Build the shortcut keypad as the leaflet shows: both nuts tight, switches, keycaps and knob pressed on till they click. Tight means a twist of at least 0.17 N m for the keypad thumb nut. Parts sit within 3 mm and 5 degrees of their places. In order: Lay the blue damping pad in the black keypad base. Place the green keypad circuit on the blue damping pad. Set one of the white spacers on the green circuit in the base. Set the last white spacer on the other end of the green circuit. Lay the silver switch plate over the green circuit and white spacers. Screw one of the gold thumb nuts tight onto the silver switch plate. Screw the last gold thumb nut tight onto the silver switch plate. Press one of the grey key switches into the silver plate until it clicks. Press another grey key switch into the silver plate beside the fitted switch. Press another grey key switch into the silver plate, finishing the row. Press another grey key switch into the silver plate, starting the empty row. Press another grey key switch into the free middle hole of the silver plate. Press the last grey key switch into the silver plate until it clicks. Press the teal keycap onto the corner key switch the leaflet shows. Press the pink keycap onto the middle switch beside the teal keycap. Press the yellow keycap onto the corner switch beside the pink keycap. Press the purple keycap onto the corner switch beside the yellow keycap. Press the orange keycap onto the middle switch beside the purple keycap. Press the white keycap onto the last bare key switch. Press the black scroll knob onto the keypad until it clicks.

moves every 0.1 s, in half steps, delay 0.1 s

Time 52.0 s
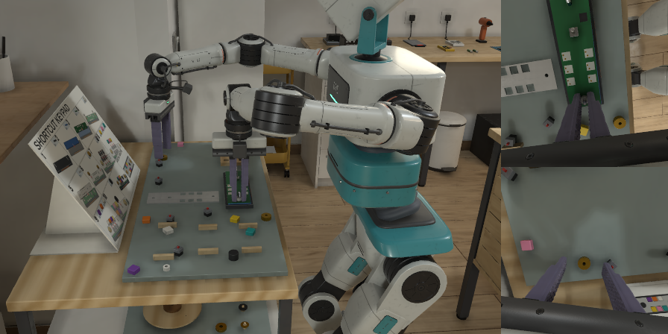C525 R431658609498600499481498402066e497588644 L491658535501600500600499509012e509577465

L500498500
L500492500
L502482499
L502466499
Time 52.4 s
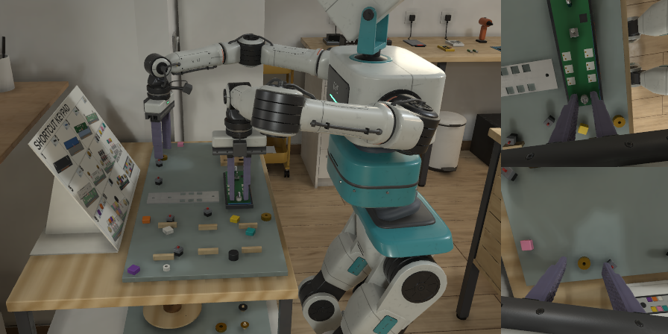C525 R431658609498600499481498402066e497588644 L491657535501600500600499509023e509576465

L499456498
L490464482
L478480461
L463494435
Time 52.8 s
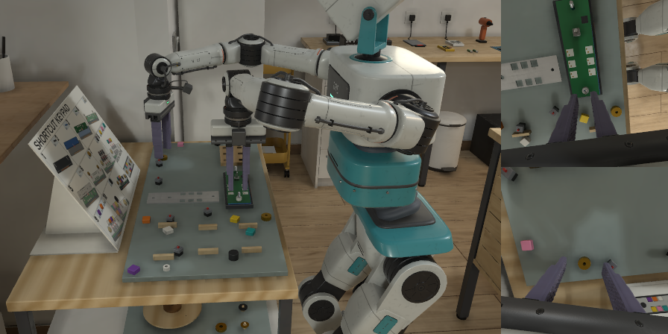C525 R431658609498600499481498402066e497588644 L490649533501600500600499509023e511573463

L452502411e529508443
L448506397e533510442
L444506394e532514447
L444508394e529516456
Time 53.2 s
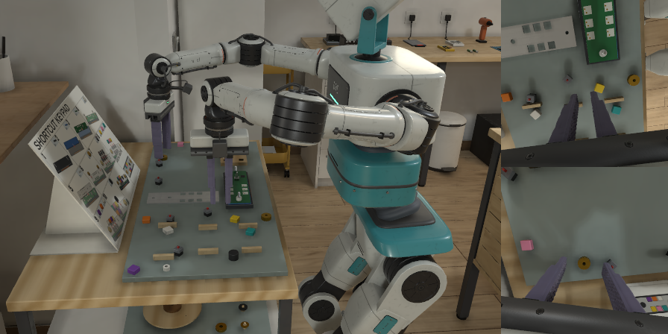C525 R431657609498600499481498402066e497588644 L481649516501600500600499509023e517575451

L443510395
L443508397
L443506397
L446508398
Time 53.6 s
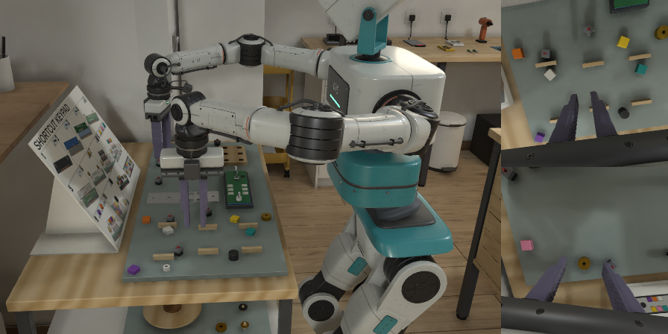C525 R431658609498600499481498402066e497589644 L466651489501600500600499509023e523579442

L450512403498498501500
L458516421
L467520442
L483524470
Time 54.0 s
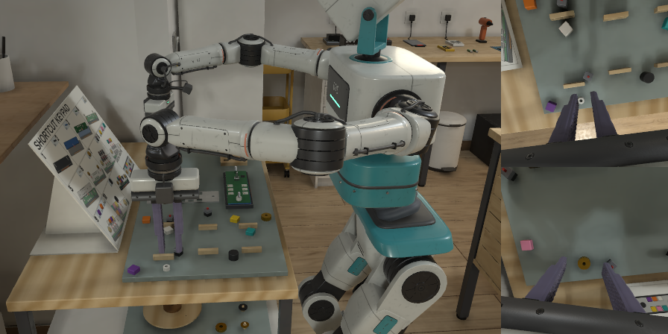C525 R431658609498600499481498402066e497589644 L456654470502600500599498510023e524583440

L495522491
L499514498
hold
hold
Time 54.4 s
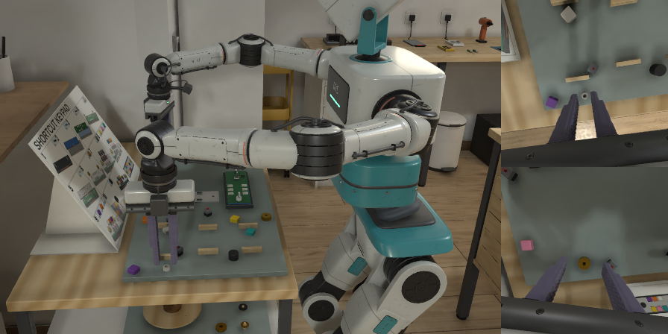C525 R431658609498600499481498402066e497589644 L455658467501600500599499510023e524585440

hold
L501512502
L501524502e500502500
L501526502
L500518500
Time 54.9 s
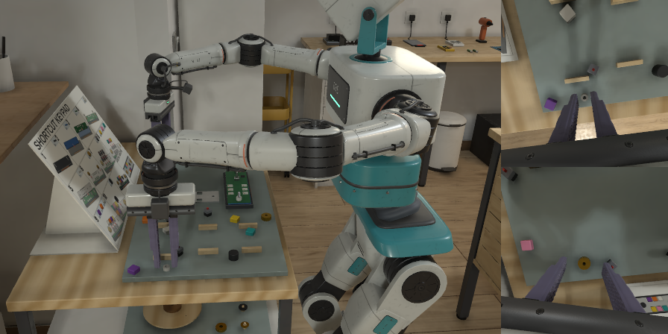C525 R431657609498600499481498402066e497588644 L455661467501600500599499510023e524585440

L500510500
hold
hold
L500502500500500500495
hold
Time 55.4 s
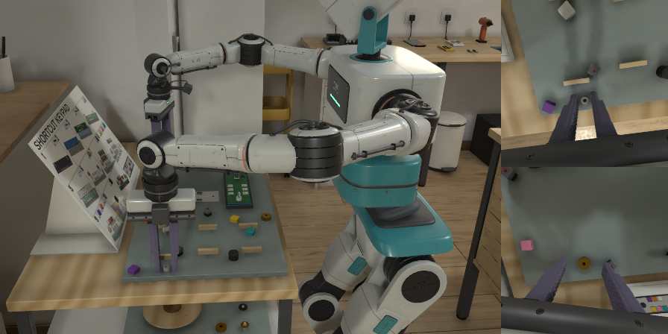C525 R431658609498600499481498402066e497588644 L455663467501600500599499510023e523586440

hold
L500502500500500500495
hold
L502502499500500500496
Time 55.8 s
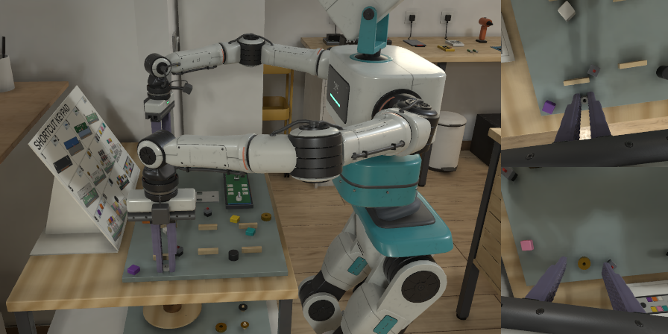C525 R431658609498600499481498402066e497588644 L455663468501600500599500510013e523586440

hold
L500502500500500500496
L500496500499500498504
L502486499
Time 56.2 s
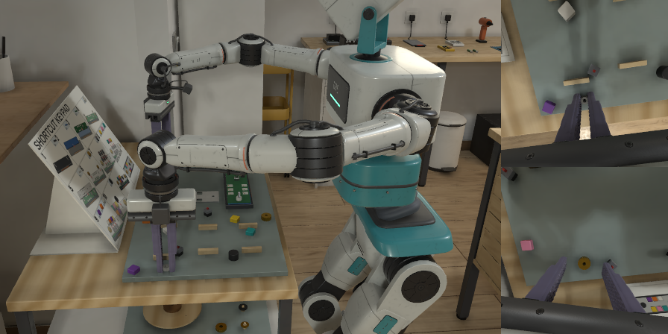C525 R431658609498600499481498402066e497588644 L455663468500600500599500510013e524586440

L500470500
L500456500
L504456511
L510470530
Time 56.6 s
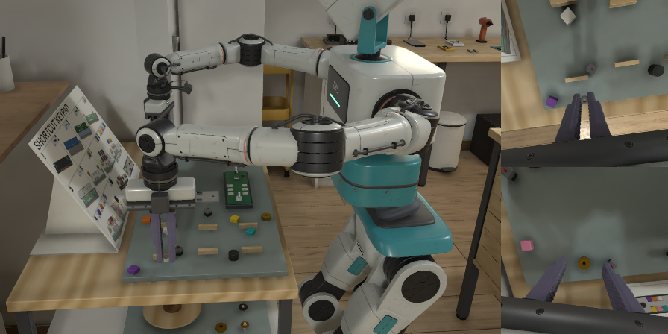C525 R431658609498600499481498402066e497588644 L455657467501600499599499510013e524584440

L518480559
L525486591
L532492610
L533494615e476482534
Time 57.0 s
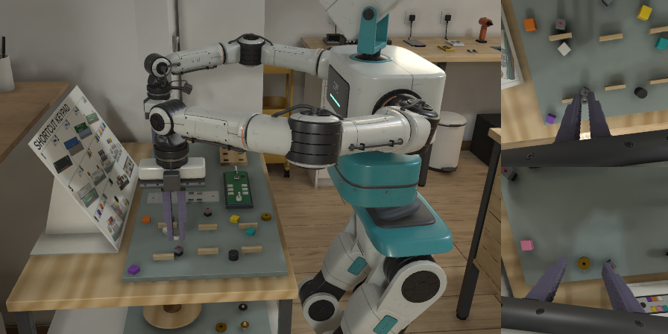C525 R431657609498600499481498402066e497588644 L459652480501600499599499510013e523581442

L534494617e472482541
L537494619e470488546
L537496619e468488553
L537496620e467486562
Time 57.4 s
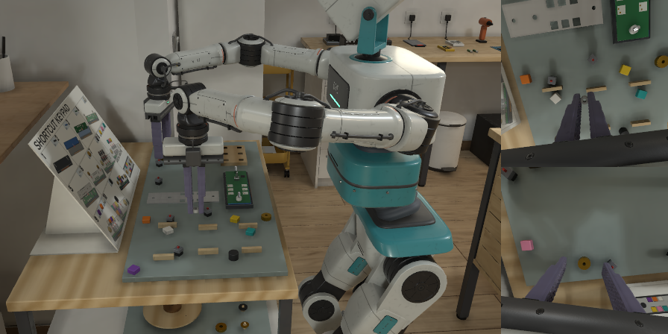C525 R431658609498600499481498402066e497588644 L467650506501600499599499510013e516578451

L537496620
L536494617
L535494615
L535496615
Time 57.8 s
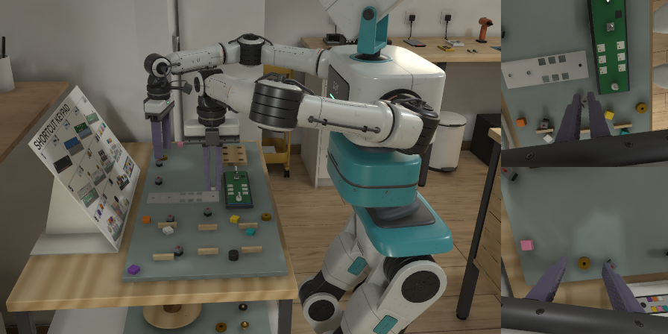C525 R431658609498600499481498402066e497588644 L476649536501600499599499510013e509575467

L535496615503502501500
L533496615
L531500608
L528506592e499498583
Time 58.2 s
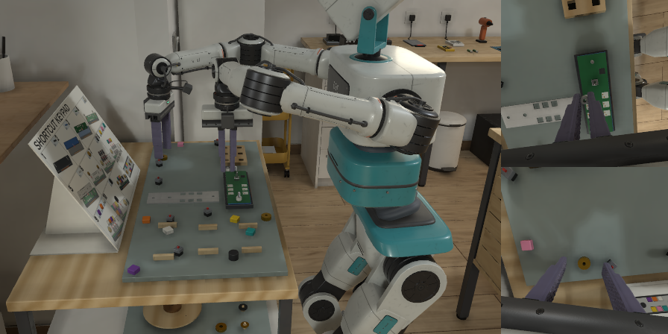C525 R431658609498600499481498402066e497588644 L484648561501600499600499509013e504574488

L521512567
L513516538
L506514517
hold
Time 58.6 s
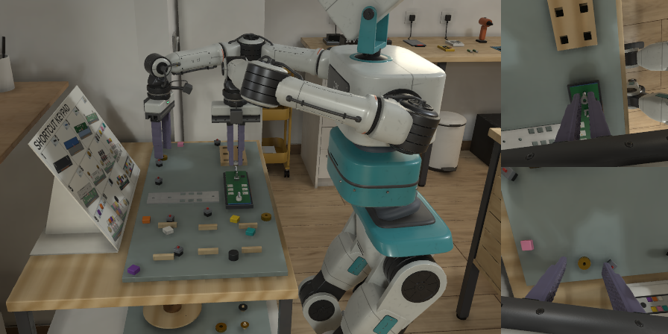C525 R431658609498600499481498402066e497588644 L488651574501600499600499509013e504575502

hold
hold
L498502501
L498506501
L500506500
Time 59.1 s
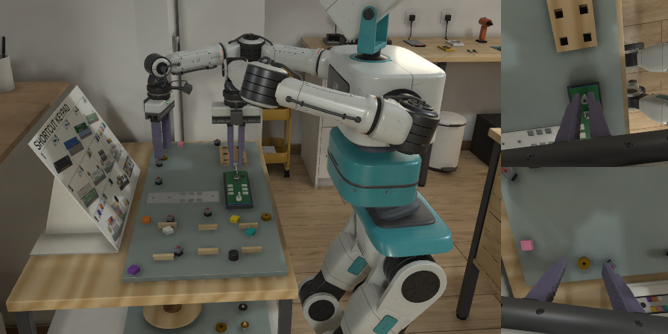C525 R431658609498600499481498402066e497588644 L488652574501600500600499509013e504575502

L500504500
hold
L502502499
L501502502
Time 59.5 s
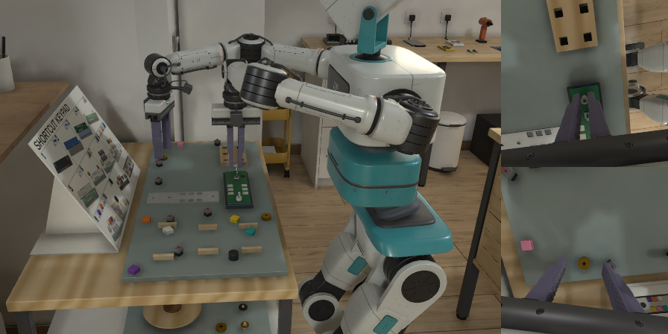C525 R431658609498600499481498402066e497588644 L488653574501600500600499509013e504576502

hold
L496502501
L497502497
hold
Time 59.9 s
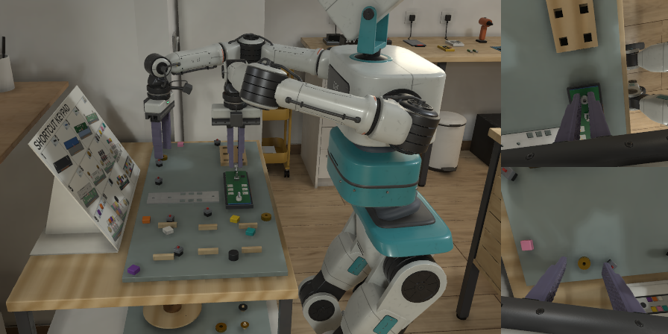C525 R431658609498600499481498402066e497588644 L488653575501600500600499509013e504576503

L501502497
hold
L500506500
hold
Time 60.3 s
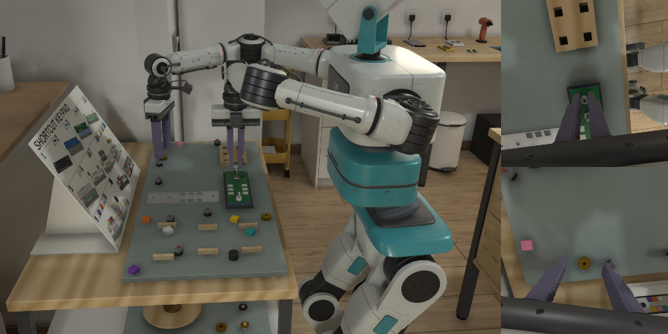C525 R431658609498600499481498402066e497588644 L488653574501600500600499509013e504576502

hold
hold
L500510500
L500518500
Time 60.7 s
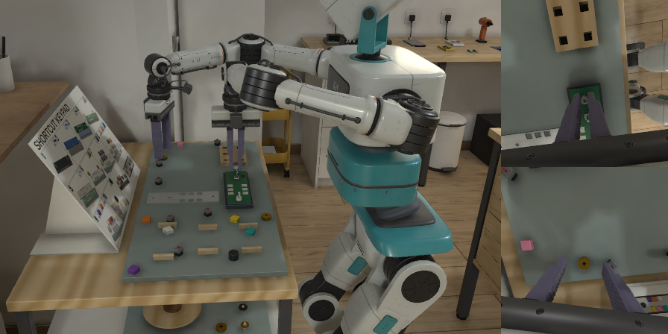C525 R431658609498600499481498402066e497588644 L488654574501600500600499509013e504577502

L503514501
hold
hold
L499502503
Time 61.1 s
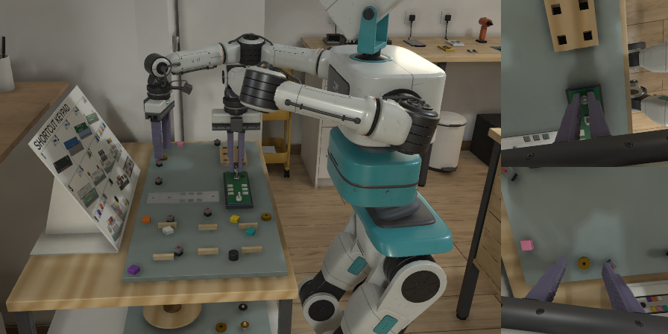C525 R431658609498600499481498402066e497588644 L488656574500600500600500509013e504578502

L496500501
L496500499
L497500497
L499500496
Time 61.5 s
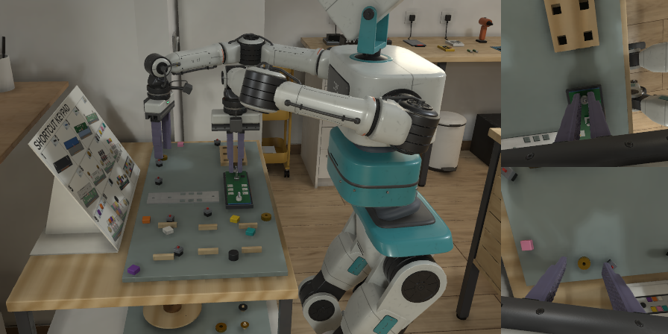C525 R431658609498600499481498402066e497588644 L488657574501600499600499509013e504578503

L501500497
L504500499
L503500501
L501500504
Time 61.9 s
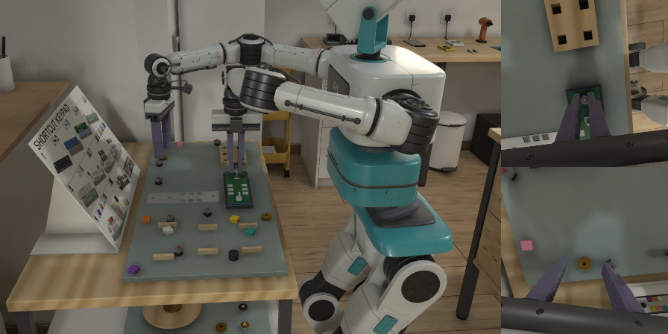C525 R431658609498600499481498402066e497588644 L488657574500600500600500509013e503578502

L499500504
L497502503
L498506501
L500508500
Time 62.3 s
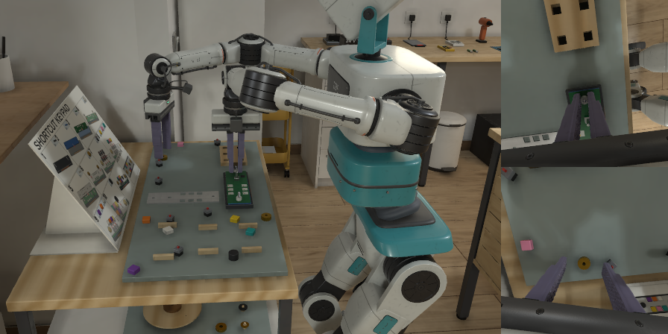C525 R431658609498600499481498402066e497588644 L488657575501600499600499509013e504578503

L500506500
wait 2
L500500500500500500540
L500498500500500500540
L500498500500500500540
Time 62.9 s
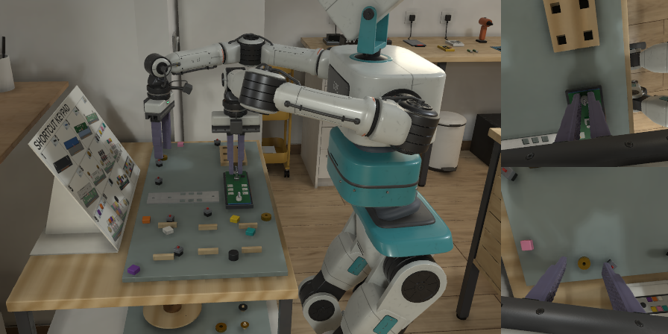C525 R431658609498600499481498402066e497588644 L488658574501600500600499509013e503579503

L500496500500500500540
L500490500500500500540
L499480498
L499464498
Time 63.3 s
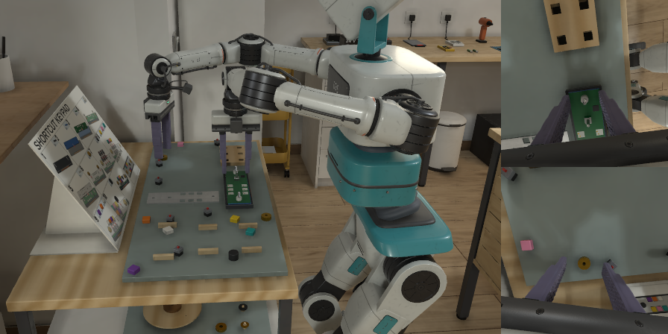C525 R431658609498600499481498402066e497588644 L488657575501600500600499509053e503578503

L499454498500498500500
L490464491500486500500
L479484482500470500500
L462498469500450500500
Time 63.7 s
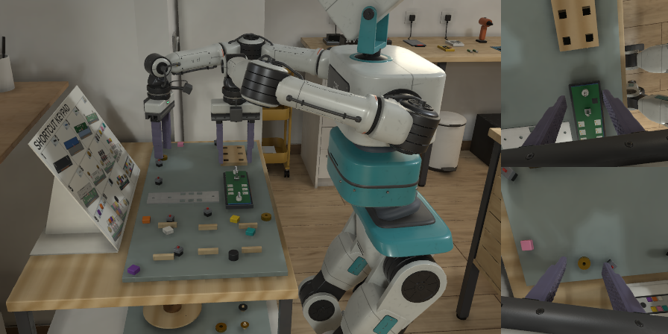C525 R431657609498600499481498402066e497588644 L487649573501600500599499514068e504574501

L450506458500434500500
L443510452500426500500
L440512449500422500500
L442512448500420500500
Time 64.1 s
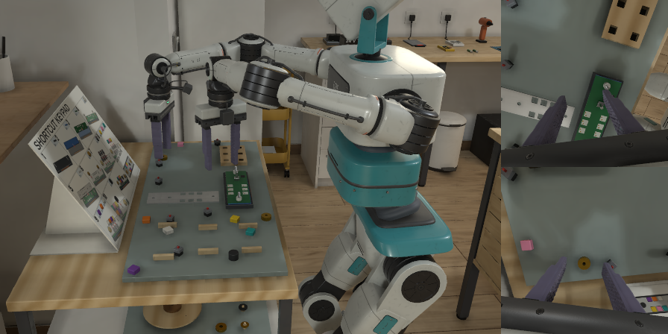C525 R431658609498600499481498402066e497588644 L477649565501600500582499557068e504574496

L441512446500420500500
L442514448500422500500
L445516451500424500500
L451518458498434501500
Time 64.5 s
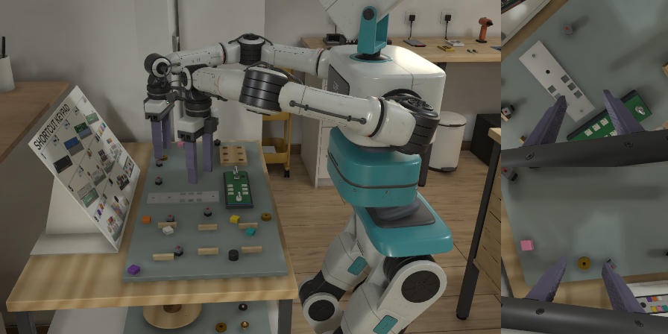C525 R431658609498600499481498402066e497588644 L464652554501600501534499594068e504576491

L460520465498448501500e500506500
L473520478500466500500
L486516490501482502500
L494510496
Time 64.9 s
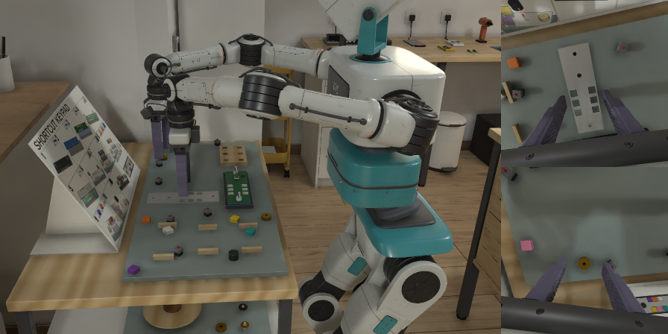C525 R431658609498600499481498402066e497589644 L455656547501600501495499600068e503578490

hold
hold
hold
L502512499
L503524501
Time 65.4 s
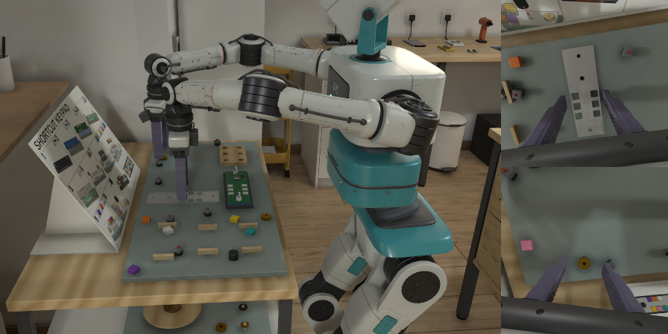C525 R431658609498600499481498402066e497589644 L454658546500600501491499600068e503579490

L501526502
L500518500
L500510500
hold
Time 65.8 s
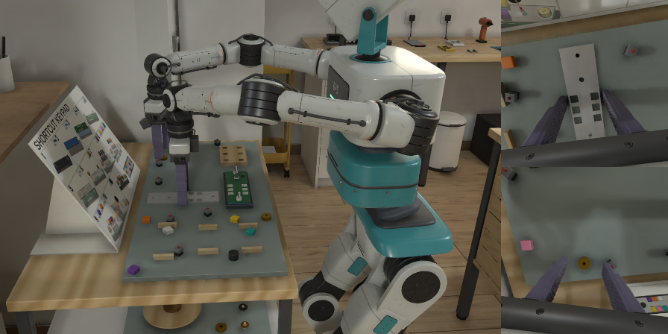C525 R431658609498600499481498402066e497589644 L455662546500600501491499600068e503581490

hold
L500502500500500500495
hold
hold
hold
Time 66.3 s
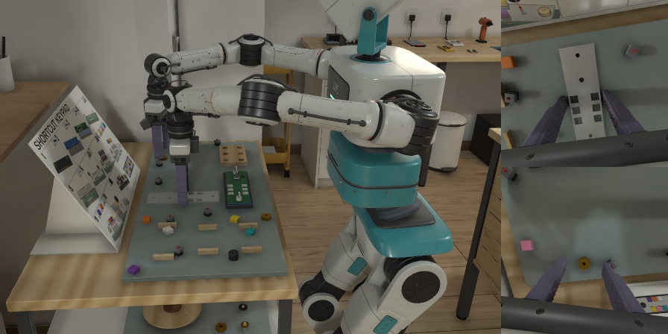C525 R431658609498600499481498402066e497589644 L455663546500600501491499600066e503581490

L500502500500500500495
hold
L500502500500500500495
hold
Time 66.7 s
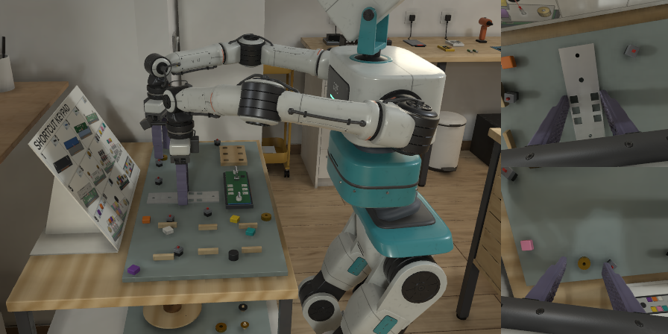C525 R431658609498600499481498402066e497589644 L455663546500600501491499600058e503581490

L500500500
L500494500
L500484500
L500470500500500500504
L500458500
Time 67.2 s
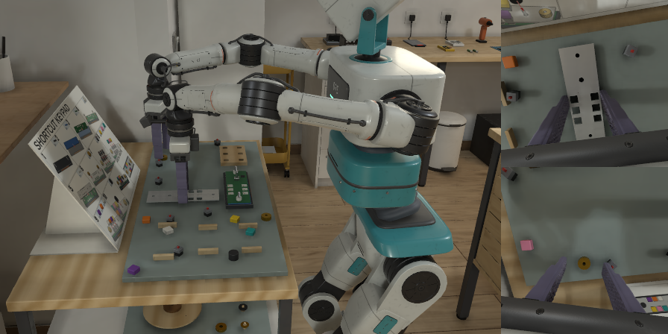C525 R431658609498600499481498402066e497589644 L455661546500600501491499600058e503580490

L500448500
L501444502500502500500
L514456504500518500500
L530476507500536500500
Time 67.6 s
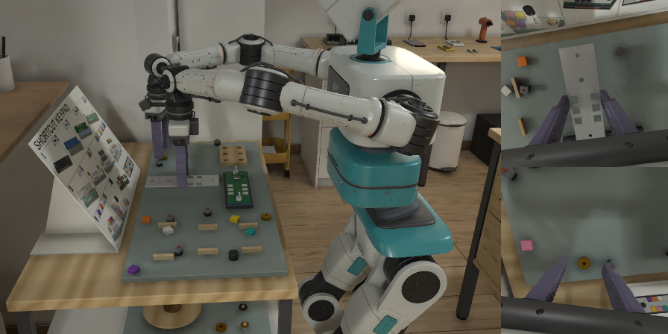C525 R431658609498600499481498402066e497589644 L455649546500600501493499600058e504575490

L549490513499562498500
L563496516499582498500
L570500520500590500500
L572500519500592500500
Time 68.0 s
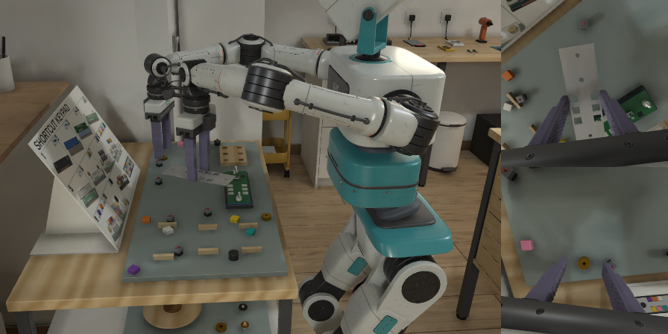C525 R431658609498600499481498402066e497589644 L465647549501600500536499593058e505572486

L575500521499594498500e502494489
L572502519499592498500e502496493
L563506518499582498500
L553512513499568498500
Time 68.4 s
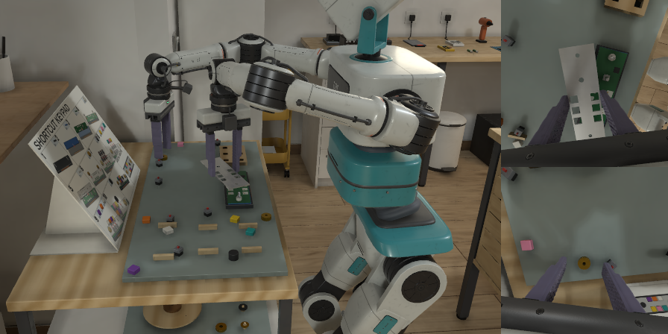C525 R431658609498600499481498402066e497588644 L483648553500600500592500540058e506571483

L535516509501546497500
L518516504501526497500
L507510502
L503504501500502500500
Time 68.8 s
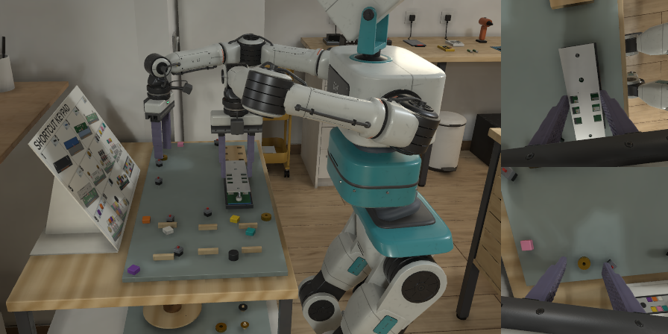C525 R431658609498600499481498402066e497588644 L489651554501600500599499510058e505573482

hold
hold
L500502500
L500504500
hold
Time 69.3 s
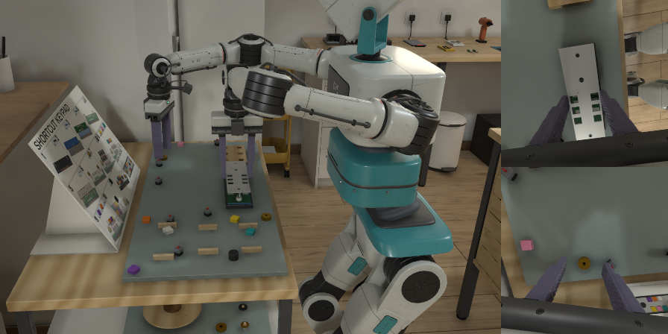C525 R431658609498600499481498402066e497588644 L489651555501600500600499509058e505574483

L502502499
L502502499
L501502502
hold
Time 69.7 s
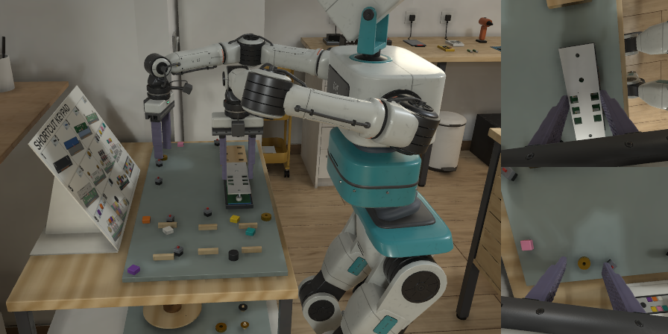C525 R431658609498600499481498402066e497588644 L490652555501600500600499509058e505574483

L499502503
L497502499
L497502497
hold
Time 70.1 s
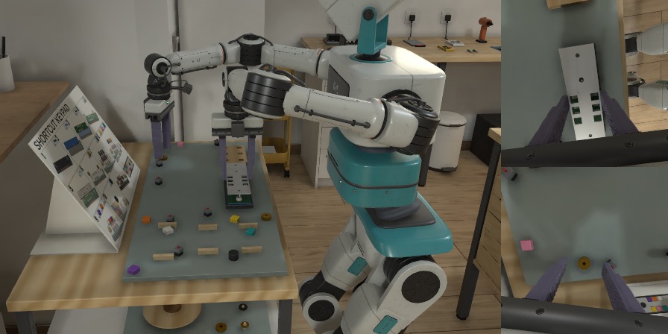C525 R431658609498600499481498402066e497588644 L489653555501600500600499510058e505574483

L501502497
L502502499
L503502501
L503504501
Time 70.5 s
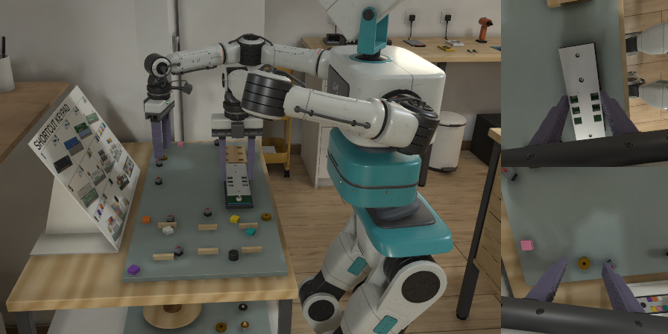C525 R431658609498600499481498402066e497588644 L489653554501600500600499510058e505575483

L500506500
L498504501
hold
hold
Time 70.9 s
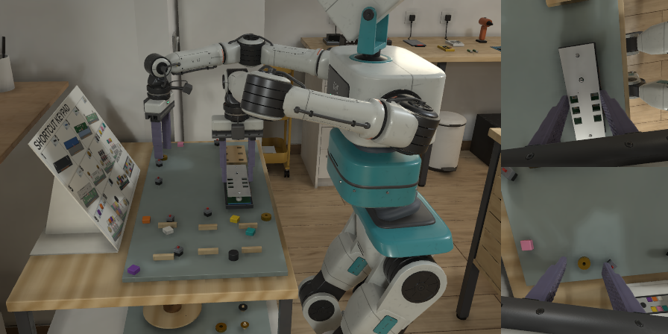C525 R431658609498600499481498402066e497588644 L490654555501600500600499510058e505575483

hold
R500500500500500500495
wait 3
R500500500500500500495
hold
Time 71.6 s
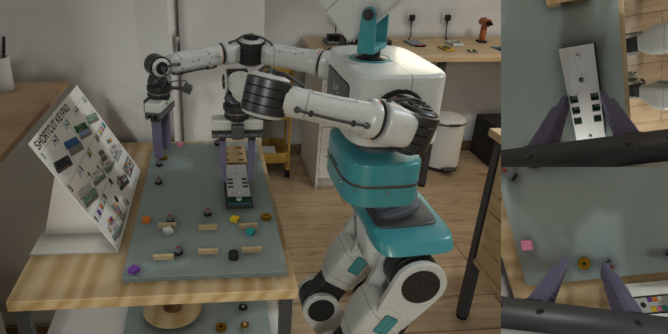C525 R431658609498600499481498402061e497588644 L490654555501600500600499510058e505575483

R500500500500500500495
hold
R500500500500500500495
hold
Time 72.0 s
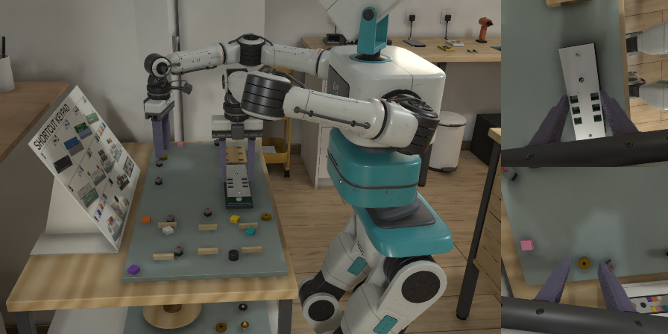C525 R431658609498600499481498402051e497588644 L490654555501600500600499510058e505575483

R500500500500500500495
hold
R500500500500500500495
hold
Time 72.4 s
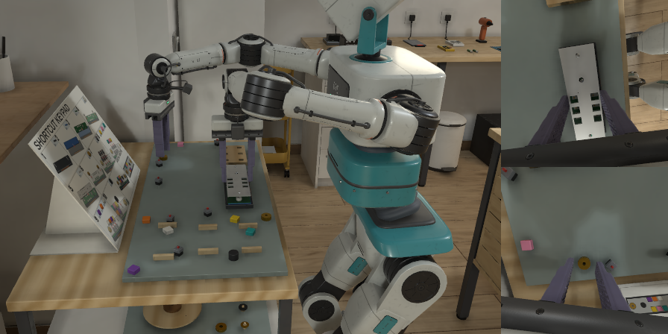C525 R431658609498600499481498402041e497588644 L489654555501600500600499510058e505575483

R500500500500500500496
hold
R500506500 L500506500
R500518500 L500514500
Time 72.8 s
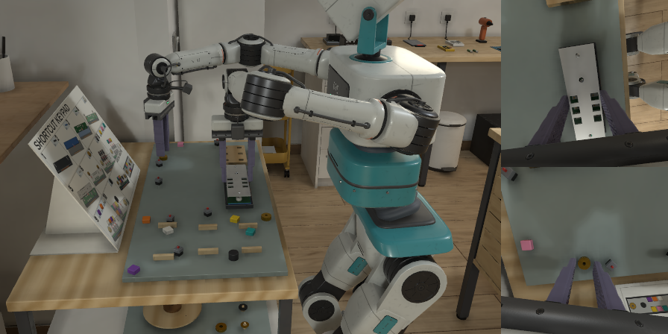C525 R431658609498600499481498402032e497588644 L489654555501600500600499510058e505575483

R498526501 L501516502
R499524503 L503510501
R501514502
R500506500 L501502502
